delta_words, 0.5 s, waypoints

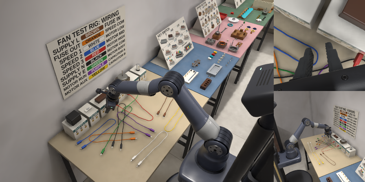R -186 1012 924, -33 93 13, -9 -17 98, 26. Base. Camera 1906, 0 68 73, 100 0 0

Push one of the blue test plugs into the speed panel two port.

R left 123 down 10 near 158 tipaway 6 ccw 31 tipleft 2 B500500500
